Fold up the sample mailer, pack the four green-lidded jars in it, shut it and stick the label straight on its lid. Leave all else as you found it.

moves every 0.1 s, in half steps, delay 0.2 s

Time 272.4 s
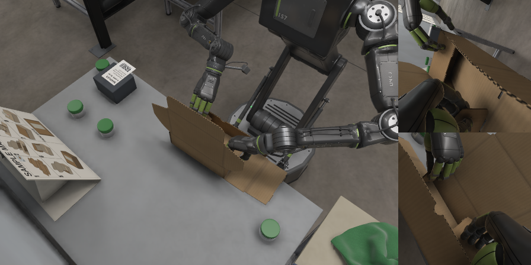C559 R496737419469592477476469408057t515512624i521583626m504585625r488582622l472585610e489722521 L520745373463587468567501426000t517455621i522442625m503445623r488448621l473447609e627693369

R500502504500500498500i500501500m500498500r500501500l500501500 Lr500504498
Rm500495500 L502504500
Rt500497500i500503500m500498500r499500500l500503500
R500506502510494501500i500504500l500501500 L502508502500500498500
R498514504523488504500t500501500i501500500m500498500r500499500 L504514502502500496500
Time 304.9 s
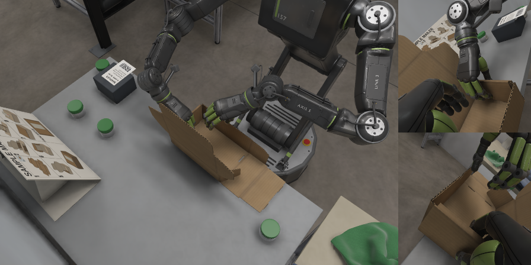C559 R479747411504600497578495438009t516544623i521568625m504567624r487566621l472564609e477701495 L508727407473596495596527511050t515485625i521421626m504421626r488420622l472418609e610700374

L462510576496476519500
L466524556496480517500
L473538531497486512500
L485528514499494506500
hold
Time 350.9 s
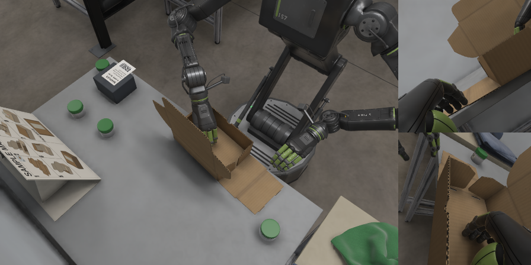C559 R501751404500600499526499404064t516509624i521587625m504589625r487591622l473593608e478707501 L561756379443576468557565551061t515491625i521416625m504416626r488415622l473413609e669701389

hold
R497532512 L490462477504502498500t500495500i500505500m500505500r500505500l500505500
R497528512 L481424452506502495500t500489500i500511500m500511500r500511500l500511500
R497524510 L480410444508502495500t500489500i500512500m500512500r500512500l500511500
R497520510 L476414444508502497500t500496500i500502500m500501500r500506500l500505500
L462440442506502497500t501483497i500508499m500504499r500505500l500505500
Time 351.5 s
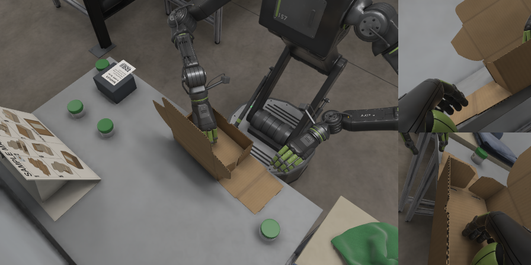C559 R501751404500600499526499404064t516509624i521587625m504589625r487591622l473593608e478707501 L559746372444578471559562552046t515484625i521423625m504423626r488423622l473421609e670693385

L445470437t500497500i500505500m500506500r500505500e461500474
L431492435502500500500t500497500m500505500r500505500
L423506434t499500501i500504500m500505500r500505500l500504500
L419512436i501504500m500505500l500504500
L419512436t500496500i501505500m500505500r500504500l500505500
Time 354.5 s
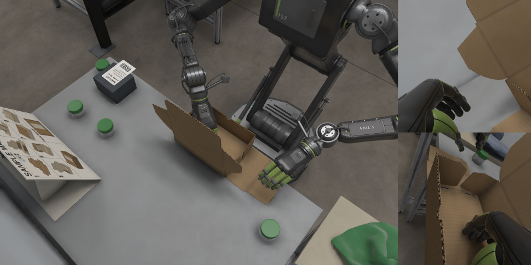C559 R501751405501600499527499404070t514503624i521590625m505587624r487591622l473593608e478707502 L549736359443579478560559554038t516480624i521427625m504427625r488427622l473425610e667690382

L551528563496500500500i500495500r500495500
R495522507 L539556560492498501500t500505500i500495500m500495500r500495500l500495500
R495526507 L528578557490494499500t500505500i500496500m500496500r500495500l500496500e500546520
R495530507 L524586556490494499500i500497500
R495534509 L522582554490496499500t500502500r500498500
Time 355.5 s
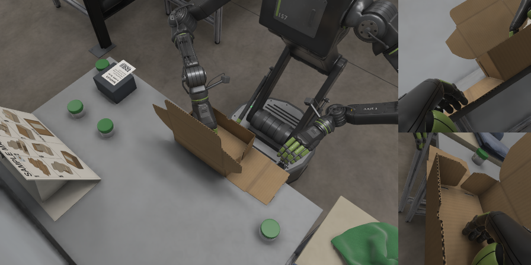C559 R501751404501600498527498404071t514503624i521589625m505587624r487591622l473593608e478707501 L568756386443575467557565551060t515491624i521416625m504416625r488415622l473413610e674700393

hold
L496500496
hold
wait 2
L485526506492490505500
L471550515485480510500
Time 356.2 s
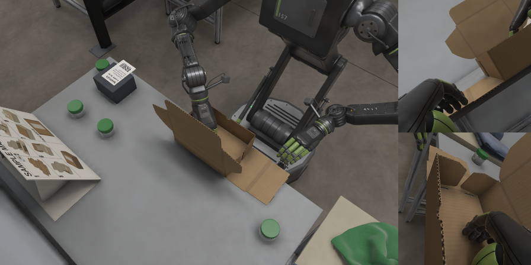C559 R501751404501600498527498404071t514503624i521589625m505587624r487591622l473593608e478707501 L568756385443576468557565551060t515491624i521416625m504416625r488415622l473413610e674700393

L465556514483480512500
L462552500485482510500
L458548478487490509500
L458534460491496509500
L470498465500502504500e480502484
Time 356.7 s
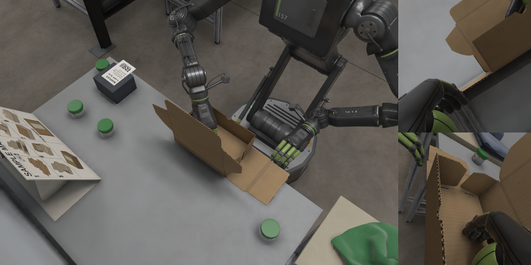C559 R501751404501600498527498404071t514503624i521589625m505587624r487591622l473593608e478707501 L560768386443565450543576550060t515491624i521416625m504416625r488415622l473413610e662721403

L484462482508506499500e507474471
R497534510504500500500 L489444493518506496500m500499500e521464470
L490442499524504496500m500498500e521464472
L486446503528504495500
L483450506530502497500m500497500
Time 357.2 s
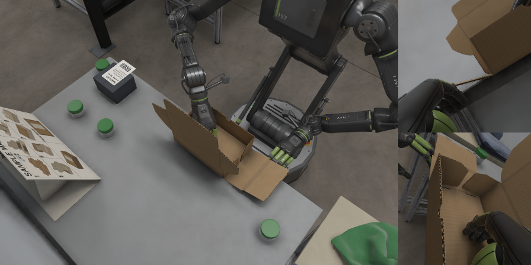C559 R501751404500600499526499404070t515503624i520590625m504587624r487591622l473593608e478707501 L555763380440567455542574553059t515491624i521416625m504418625r488415622l473413610e663716397

L479452506530500497500i500497500m500498501
L475456511532498495500m500500501
L473456513532496495500i500496500m500501500
L471460515527496493500
L481476512517498494500
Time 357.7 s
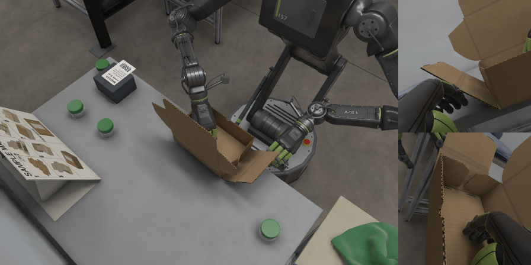C559 R500751404500600499526499403070t515504624i520591625m504588624r487591622l473593608e478707501 L551751383443578476544555571060t515491624i521417626m504415626r488415622l473413610e662712392

L492490505i501499500
hold
hold
L474482497511500491500
L453466495522498484500
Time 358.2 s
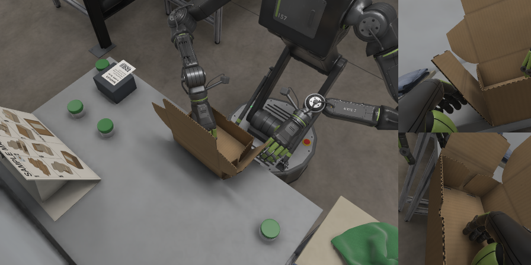C559 R500751404500600499526499403070t516504624i520591625m504588624r487591622l473593608e478707501 L548747385445582484545546577061t515491624i521415626m504416625r488415622l473413610e659712390

L456464501e443500474
L471470507497498494500i501500500e460504486
L485476510482498502500i501500500
L493482511471498509500
L499486512467498512500
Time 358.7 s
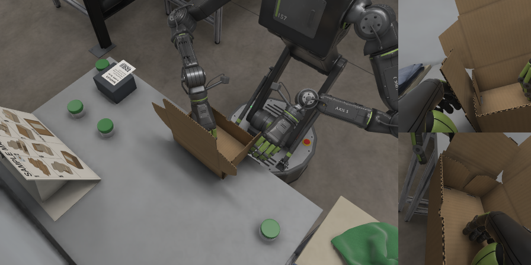C559 R500751404500600499526499404071t516504624i520591625m504588624r487591622l473593608e478707501 L540739386452587488547537580061t515491624i521415626m504415625r488415622l473413610e648713386

L497486512467498512500i500501499
L484484516468498501500
L470484521469498491500i500501500
L466488526472508487500
L467496528478518484500
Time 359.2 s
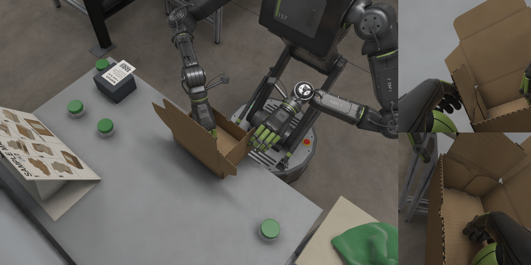C559 R500751404500600499526499403071t516504624i520590625m504588624r487591622l473593608e478707501 L538734388448576462542562566060t515491624i520416625m504415625r488415622l473413610e643721391

L472506521490522479500e476488480
L477512510501520474500i502501500
L481512506505520471500
L480512504505520469500i502501500
L486510499505520469500
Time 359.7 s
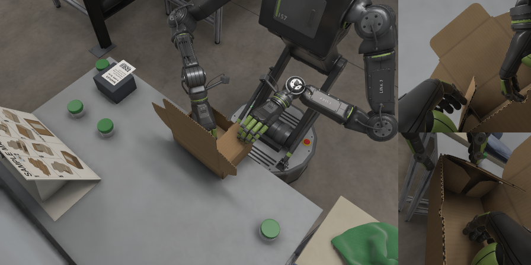C559 R500751404500600499526499403071t516504624i520591625m504588624r487591622l473593608e478707501 L532735393456580460562559551061t515491624i520415625m504415625r488415622l473413610e636719387

L492510497503518470500i502502500
L496510496503516470500i501502501
L496510496501516470500
L496512496501516468500i499501500
L498516496501516468500
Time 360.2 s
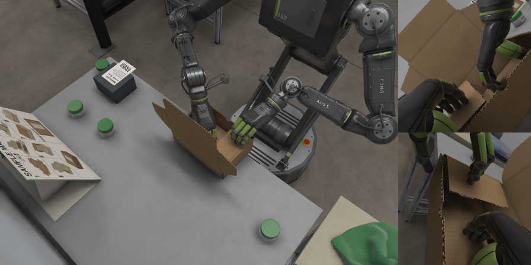C559 R500751404500600499526499404071t516504624i520591625m504588624r487591622l473593608e478707501 L530738394474591468584537539060t515491624i522416626m504415625r488415622l473413610e630711380

L500518496499518468500i499500500e474470479
L500518498497518468500i499499500
L500518498497518468500m501502501
L500514496497518472500t500502500i500497500m500500501r500498500l500498500
L498504484496522482500
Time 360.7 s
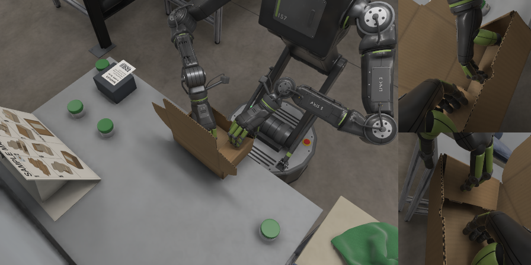C559 R500751404500600499526499404071t516504624i520591625m504588624r487591622l473593608e478707501 L531741393496594467597512523061t515491624i521416626m504414625r488415622l473413610e622705375

L495498474499526494500r500498500
L501496476506528497500r500499500
L510494483510528497500m500499500
L511494487512528497500
L506494485512528499500m500502500
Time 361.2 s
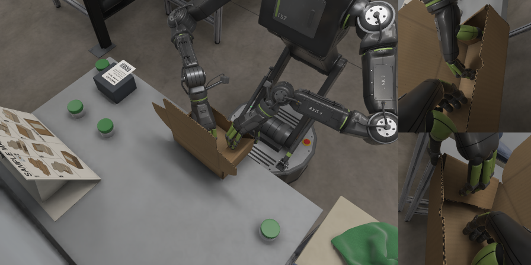C559 R500751404500600499526499404071t516504624i520591625m504588624r487591622l473593608e478707501 L531741390499595468600501499065t515493624i521413626m504413626r487412622l473411609e627698372

L500498484514528499500
L496500482516528498500m500504500
L492500481516528498500m499504500
L490500479514528499500
L486502479514528499500
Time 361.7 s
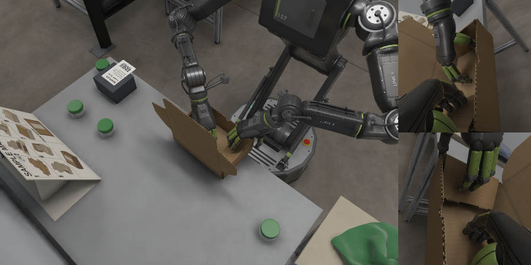C559 R500751404500600499526499404071t516504624i520591625m504588624r487591622l473593608e478707501 L532741387494598481596501471065t515493624i521413626m504413626r487412622l473411609e631691369

L482504482514528499500
L478504484516528498500e468498499
L476504486516528500500e464504502
L476506486514528501500m500501499e458510504
L481506488512528499500
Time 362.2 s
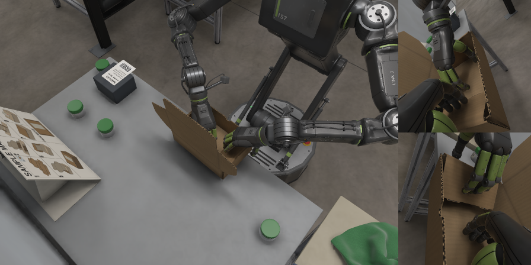C559 R500751404500600499526499404071t516504624i520591625m504588624r487591622l473593608e478707501 L528741383492600497584505446064t515493624i521413626m504414626r487412622l473411609e624690369

L487502493508518499500
hold
Lm501499501
hold
hold
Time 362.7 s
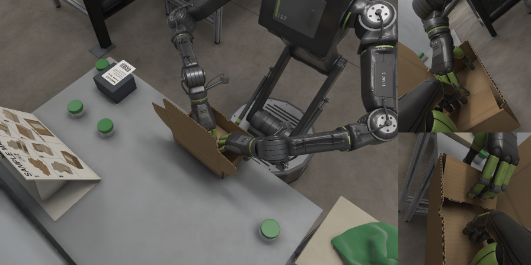C559 R500751404500600499526499404071t516503624i521590625m504587624r487591622l473593608e478707501 L524742381492599507574511434064t515493624i521413626m504415625r487412622l473411609e618692369

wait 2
L500502502
hold
L500500502500500500500
L500500500m499501500
R501534512
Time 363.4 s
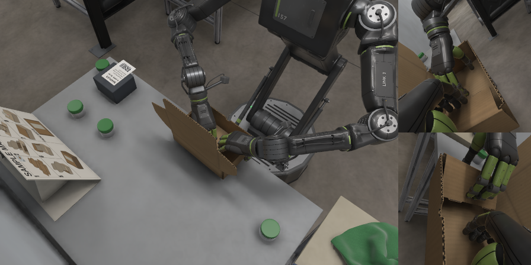C559 R500751404500600499526499404071t516503624i521590625m504588624r487591622l473593608e478707501 L524742381492599507574510434065t515493624i521413626m504413625r487412622l473411609e618692369

hold
hold
L499508488498504496500t500487500i500511500m500500499r500512500l500510500
L497516476495508494500m501500500
L495520474493504493500t500488500i500498500r500512500l499509499
L494520477493500493500t500490500r500498500l499509499
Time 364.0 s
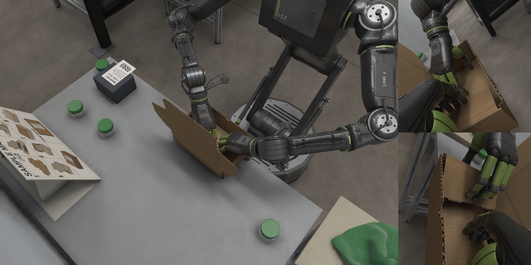C559 R500751404500600499526499404071t516503624i521591625m504588624r487591622l473593608e478707501 L525743380493600506573509432057t515487624i521417626m504413625r487418622l473418610e616692370

L494520477493500493500t500491500l500511500
L494518481493500493500t500491500m499500500l500512500
L497512488r500499500l500496500
L499506494t500496499i500505500m500504500r500501500l499487500
Lt500496499i500506500m500505500l498488500
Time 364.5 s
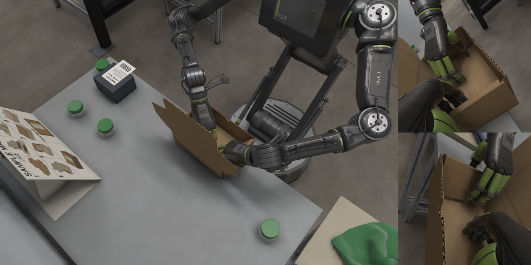C559 R500751404500600499526499404071t516504624i521591625m504588624r487591622l473593608e478707501 L523748374499600500572500431044t515472624i521413626m504413625r488419622l474431609e611692370

Lt500496498i500506499l499496500
Lt500496499i500505500m500504500l499500500
hold
Lm500503499
Lt500498499i500504499m500503499r500501500
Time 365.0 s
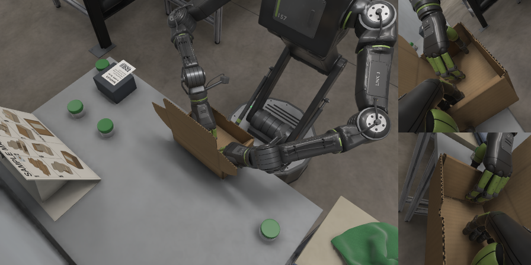C559 R500751404500600499526499404071t516503624i521590625m504587624r487591622l473593608e478707501 L523749374500600500572500431033t515466623i521419625m504418626r488419622l472419609e611692370

Lr500501500
Lt500497500i500504500m500503500r500502500
Lt500497500i499504500
Lt500496499i499505500m500503500
L500496500t501494498i500506499m500504499r500502499
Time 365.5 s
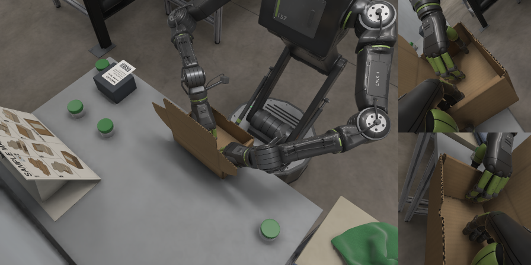C559 R500751404500600499526499404071t516503624i521590625m504587624r487591622l473593608e478707501 L523749374500600500572500431028t516463622i521421625m504420625r488421622l472419609e611692370

L500494500t501493497i500506499r500502499
L498492500t501492497i500506499m500504499r500502500
L498492500t501491497i500506499r500502500
L498490500t501491497m500503500
L498490500t501489497i500506500m500503500r500502500
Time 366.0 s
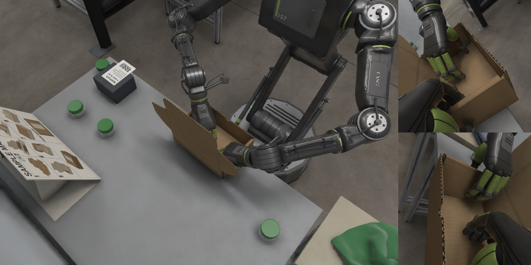C559 R500751404500600499526499404071t516503624i521590625m504587624r487591622l473593608e478707501 L524748374500600500573500431022t516461622i521424625m504423624r488423621l472419609e611692370

L498490502t501488496i500506500m500503500r500502500
L498490502t501487495i500507499m500504499r500502500l500501500
L496488502t501484494i500509498m500505499r500502500
L496488502t501483493r500503500
Lt501482492i499509498
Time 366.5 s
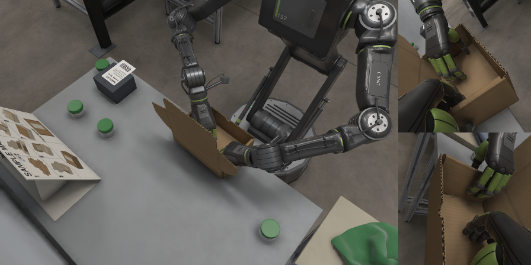C559 R500751404500600499526499404071t516503624i521590625m504587624r487591622l473593608e478707501 L524747373500600500573500431018t516460622i521427625m504426625r488426621l472419609e612691370

Lt502480491i499509498m500505499r500503500l500501500
Lt502479490i499510498
Lt502478490i500510498r500503499
Lt502477489i500511498m500505499r500503499l500501500
Lt502476488m500505499r500503499
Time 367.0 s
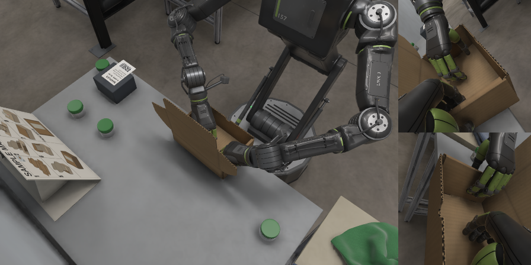C559 R500751404500600499526498404071t516503624i521590625m504587624r487591622l473593608e478707501 L524747373500600500572500431016t516459623i521429625m504428625r488428622l472420609e612691370

Lt503475487i499512497m500506499l500501500
Lt503474487l500501500
L496490504t503473486i500512497r500503500
Lt503472485i500513497m500506499l500502500
Lt503471484i500513496m500506498r500503500
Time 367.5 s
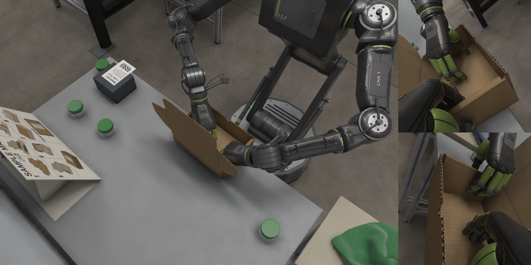C559 R500751404500600499526498404071t516503624i521590625m504587624r487591622l473593608e478707501 L524747373500600500572500431012t516458622i521431625m504430625r488430621l472422609e612691370

Lt504470483i499514496m500506498r500504499l500502500
Lt504470483m501506498l500502500
Lt504470482i499512496r500504499
Lt504469481i500512496m500505499l500502500
Lt505468480i500513496l500502500
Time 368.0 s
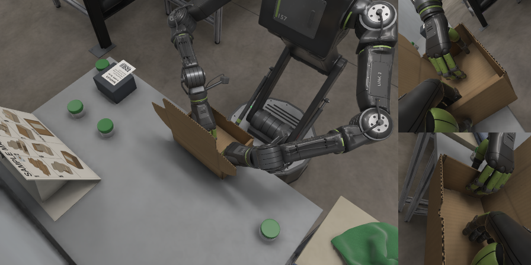C559 R500751404500600498526498404071t516502624i520590625m504586624r487591622l473593608e478707501 L524747373500600500573499431004t515454622i520435624m504434624r487433621l472425609e612691370

L493486509m500505499l500502500
L493484509t505467479m500506498l500502500
L493482509i500514495l500502500
L493480509l500502500
L491480507l500502500
L491478507r501503499l500502500
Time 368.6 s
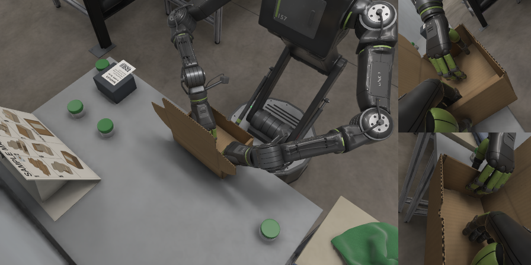C559 R500751404501600498526497404071t516502624i521589625m504586624r487591622l473593608e478707502 L524746373501600500573499431004t515454622i521436624m504434624r487433621l473428609e612691370

L493478507l500502500
L493478507l500502500
Ll500502500
Ll500502500
L493482507l500502500
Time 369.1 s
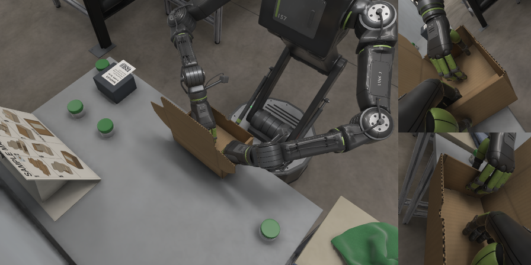C559 R500751404501600496526496404071t516502624i521589625m504586624r487591622l473593608e478707503 L524745373501600500573499431004t515454622i522436624m504434624r488433621l473431609e612690370

Ll500502500
Ll500502500
Li499513496l500502500
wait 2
L493488507t505470482i499512496m501505499r500503500
R501534510 L494494505t504477487i499508497m501502499r500502500
R500504496508500501500r500499500 L494498505t503482491i500504499m501500500r500501500
R501466486504502502500t499507500i500495500m500498501r500496500l500494501 L497500506t502486493i500502499
R511428491492508499500 L499504506t502488495i500501500m500499500
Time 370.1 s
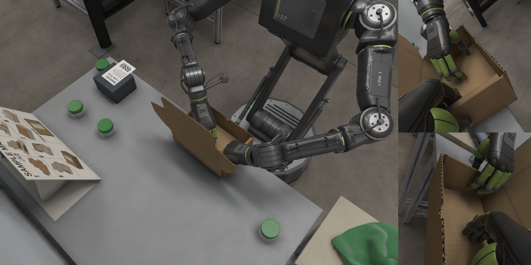C559 R500751404501600498526497404070t516502624i521589625m504586624r487591622l473593608e478707501 L524746373501600500573499431005t515454622i521435624m504434625r488434621l473433609e612691370

R523406506484516498500t500505500i500495500m500495500r500491500l500492501 L506512501t500492497i500504499
R528406515482520498500t500505500i500495500m500495500r500496500 Lt500494497r500501500
R533416513482520498500t500502500i500498500m500499500r500494500 Lt500494498i500504499
R552448499480522498500t500507500i500496500m500499500 L502500500t500495498r499500500
R571482483480524500500t500501500i500499500m500499500l500498500
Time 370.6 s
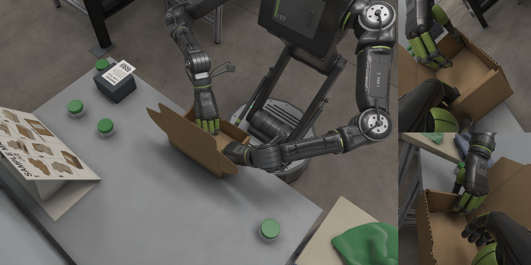C559 R505731403502599486514486402057t515510624i521582625m504582625r487583622l473583609e476704504 L524747374500600500572500431006t516453622i521432625m504432625r488433621l473434609e613691370

R584500473480526502500t500505500i500497500m500497500 Lt499495498i500503500
R587502469478526502500t500501500m500497500r500498499 Lt499496498r501501500
R587504469478526502500t500504500i500498500m500499500
R581506471480526502500t500499500i501500500
R562522473482522502500t499500500i501500500m500499500e567544471
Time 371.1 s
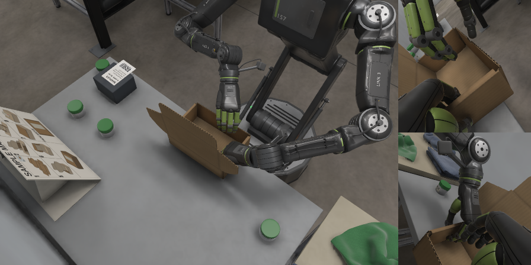C559 R525727396497594467491467406049t515515624i521579625m504580625r487579622l473581609e491719494 L524747373500600500572500431006t516453622i521432625m504432625r487433621l473434609e612691370

R538536476488514503500t500499500
R517526486494506503500 Li500503499
R506508497
hold
hold
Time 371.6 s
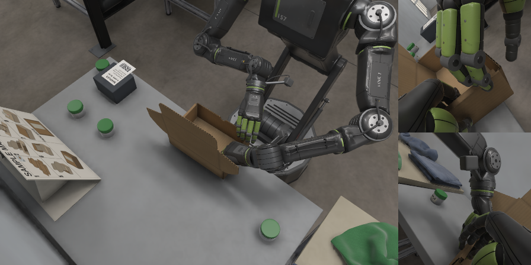C559 R537733390490590458479457412049t515515624i522579625m504579625r487579621l473581609e502726489 L524747373500600500573500431006t516453622i521432625m504432625r488433621l473434609e612692370

Lm500500501r499500500
hold
R496498502
Lm500502499
hold
R498498504
Lr501501500
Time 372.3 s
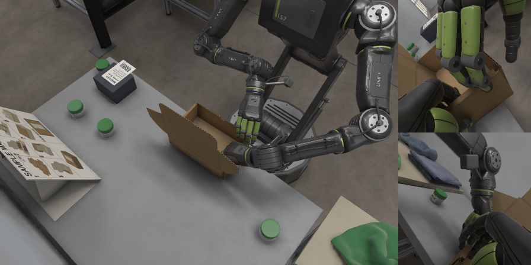C559 R536733390490590458479457412049t515515624i522579625m504579625r487579621l473581609e502726490 L524747373500600500573500431006t516453622i521432625m504432625r487433621l473434609e612692370

hold
R496500504500498500500 Li500502500
R489502507500494500500 Lm500501500r500501500
R485500510498490500500
R483500512498488498500
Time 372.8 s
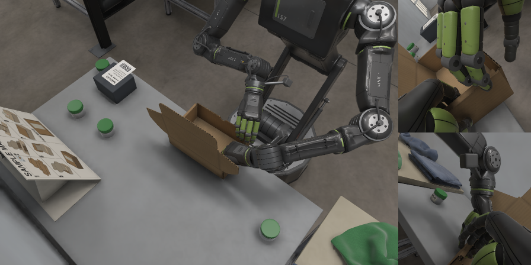C559 R535734391491590458481457412049t515515624i522579625m504579625r487579621l473581609e500726491 L524747373500600500573500431006t516453622i521432625m504432625r488433622l473434609e612692370

R487506511500492498500
R495512507500496500500 Li500503499
R500516504
R500518504 Lt499496499
R500526504
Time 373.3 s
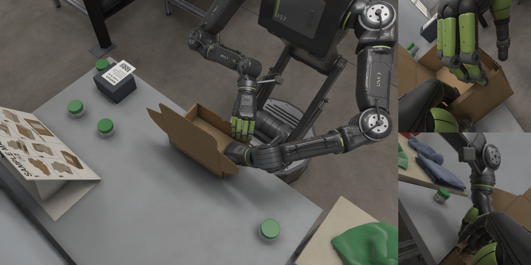C559 R533735392494590456487456411049t515515624i522579625m504579625r487579621l473581609e497725496 L524747373500600500573500431006t516453622i521432625m504432625r488433622l473434609e612692370

R498532502
R498538502m500497501
R498544502m500496502 Lt500495498l500501500
R496546502 Lr500501500
Ri499499500 Lm500502499
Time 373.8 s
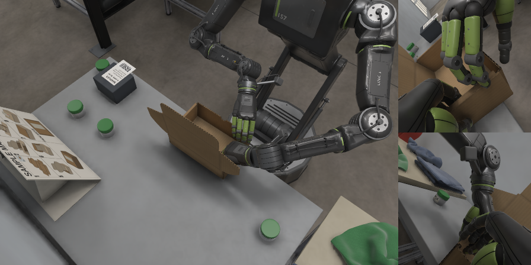C559 R533737393493588452487452413051t515515624i522579625m504583623r487579621l473581609e498726498 L524747373500600500573500431007t515454623i521432625m504432625r488434622l473434609e612692370

Rm500491503
Rm500490503 Lr500502500
Rm500489503 Lt501494498
Ri500498500m501488503 Lm500501500
Rm501490504 Lr500502499
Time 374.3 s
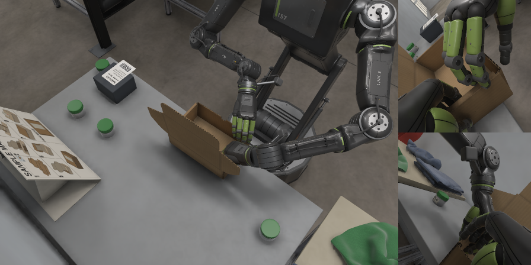C559 R533737393493587451488450414051t515515624i521579625m504583623r487579621l473581609e498727499 L524747374500600500573500431006t515454623i521432625m504433625r488435622l473435609e612692370

R498522500i500498500m501490504 Lt502490496i500504500m500502500
R500484500m500488504e487482471 Lm500502499
R490460505515500494500t500499500i500500501m500489502r500502500l500501500e473470473 Lt501495498i500502500m500501500r500501500
R472452521512496495500i500502500e459462496 Lt500501500i500500499m500499500r500500501
R450458539511494493500t500497500i500504500m500507498r500503500l500503500 Lt499503500i500498499m500498500r500499500l500498500
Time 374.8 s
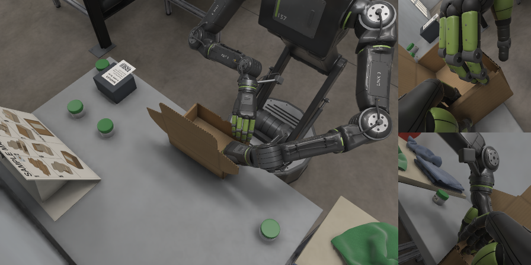C559 R532733393494590456486456411045t515515624i521578625m504573628r487579621l473581609e495724496 L524747373500600500572500431006t515453622i521432625m504433625r487435622l473435609e612692370

R435468551511494491500m500509498 Lt499504501i500496500m500496500r500497500l500496500
R427476554511492491500t500496500i500504500m500510498r500504500l500503500 L501478506498492500500t500502500i500499500m500499500r500499500l500498500
R425480552513492493500 L495440511500480500500t500504500i500497500m500497500r500497500l500497500e517470486
R427478552513492491500t500496500i500504500m500505500r500504500l500502500 L490420515500472500500t500522501i500488500m500489500r500489500l500489500e516460484
R427478552511492491500m500503500l500502500 L488426519500470500500t500524501l500488500e513466489
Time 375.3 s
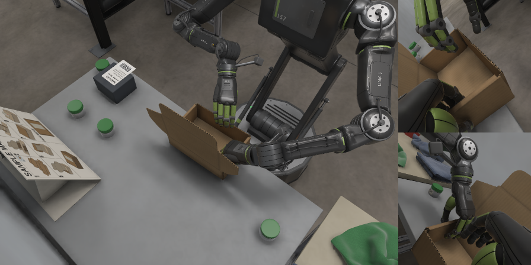C559 R515725406503594466490466406057t515511624i521583625m504582625r487584621l473586609e480711509 L523741374500600500577500436013t514458623i521429625m504430625r487432622l473432609e614688369

R422486546510494485500t500499500i500500499m500501500r500500501l500501500 L483446526500468500500t501519501m500493500r500494499l500492500e505476493
R415496537513500474500t500501500i500499500m500499500l500499500 L477468529502468500500t501514500i500494500m500495500r500494499l500493500e496484496
R411498530513504468500t500504500r500497500l500497500 L473482531502468500500t500513500i500492500m500493500r500491500l500491500
R412500527513504467500t500510500i500496501m500497500 L471486531500468500500t500511500i500495500m500494500r500491500l500494500
R412498527513502467500t500505500i500497500m500499500r500497500l500498500 L469494533500470502500t500510500i500495500m500493500r500492500l500496500
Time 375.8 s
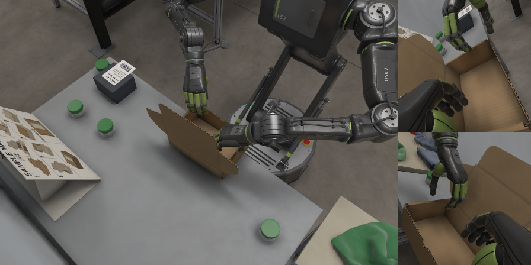C559 R493723417521595477487479403059t515510624i521584625m504584625r487584622l473586609e471697525 L518729381500600500593500462056t515486624i521414625m504417625r487418621l473416610e615682367

R412498527513502467500t501513498i500492499m500495499 L464510538500474502500i500498500m500496500r500495500l500497499
R420494521507506469500t500501500i500499500m500499500r500498500l500498500 L466534536500478500500t500504500m500497500r500496500l500495498
R431490509501512472500t500496500i500499500m500498500 L473560527500486500500t500502500
R439486498495518472500t499493501m500499500r500498500 L483578514500492500500m500499500
R445482492493522475500 L496586504e492538515
